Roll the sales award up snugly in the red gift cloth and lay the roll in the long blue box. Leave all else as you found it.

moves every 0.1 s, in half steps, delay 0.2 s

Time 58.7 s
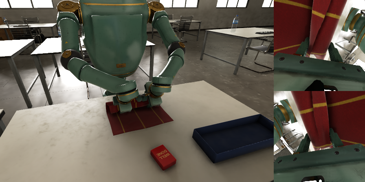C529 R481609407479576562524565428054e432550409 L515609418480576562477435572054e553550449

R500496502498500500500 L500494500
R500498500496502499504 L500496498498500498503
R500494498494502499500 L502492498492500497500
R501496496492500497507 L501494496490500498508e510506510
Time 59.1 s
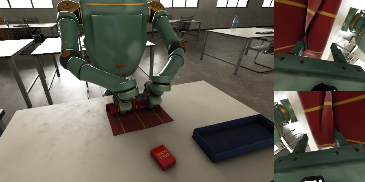C529 R481608407479577561524564427074e431550409 L514608418480576562477435572074e554550449

R503494494487500494500 L501494492487500496500e510508512
R503496494481500493504e477512504 L501496492481500493503
R501496494475500494500 L503498494475500492500
R503498496471500491500 L503498496471500491500
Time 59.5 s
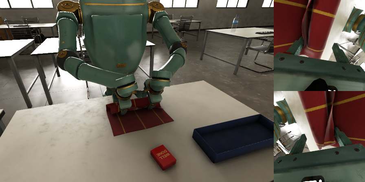C529 R481607406482582554525557422085e428550408 L515607417483582555475442578085e556551450

R500500498469500491500 L502500500471500491500
R500500502471500491500 L499500504471502491500
R499500506471500491500 L497500506469500491500
R497502506471500491505 L497500506469500491505
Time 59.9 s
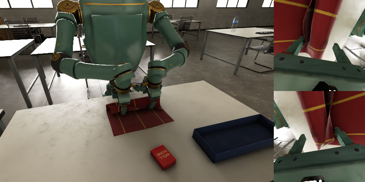C529 R481607405488593535528537412085e421553409 L515607416489592536471462588085e561553455

R497502504471500491500 L499500504471500491500
R499502504471500491500e475522518 L500502502471500491497
R500502502471500491497 L500504502471500491500
R500504502469498491500 L500504502471500491500e505524531
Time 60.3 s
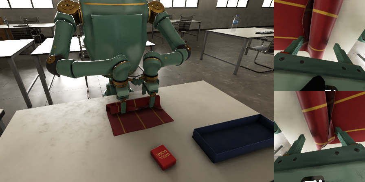C529 R481607406495599514530515406090e414556411 L515607417496599514469485594090e566557462

R500506500469500491500 L500506502471500491500
R500506500471500491500 L500508502471500491500
R500506500475500492500 L500506500475500492500
R500506500479500492500 L500504500479500492500
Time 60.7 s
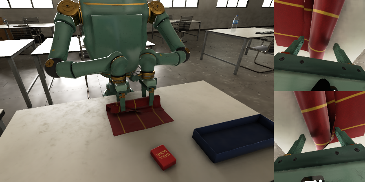C529 R481608406502600491530490405087e409561416 L515608417503600492469509595087e567561468

R500504500483500495500 L498504500483502495500
R500502502488500498500 L498504500489502496500
R500500502494500499500 L500500500494500499500
hold
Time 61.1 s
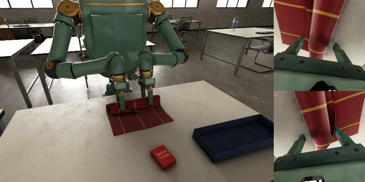C529 R481609406507597476530475408087e405564419 L515609417508597477470524592087e568564473

hold
hold
R500500498489500496500 L500500500489500496500
R500500498479500492497 L502502498477500492497
R500500502477500492500 L500502500475500492500
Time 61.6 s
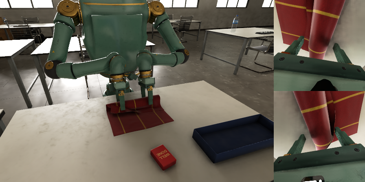C529 R481609406507596475530474408087e405564419 L515609416508597476470526592087e568565473

R500500500477500494497 L500500498479500492497
R500500500481500495500 L500500498483500495500
R500500498485500495497 L500500500485500495497
R500500500489498496500 L500498500489500496500
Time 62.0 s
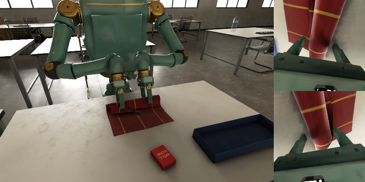C529 R481609406512591459528458414081e403566422 L515609416514591460472542586081e568567477

R500500500490500496497 L500498500490500498497
hold
R500502498498500500497 L500502500498500500497
L500500500
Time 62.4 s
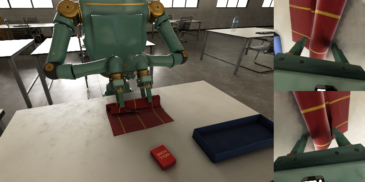C529 R481609405515586451526449418075e401567423 L515609416516586452473551582075e569567479

R500500498500500500497 L500500500500500500497
hold
R500500500500500500497 L500498500500500500497
hold
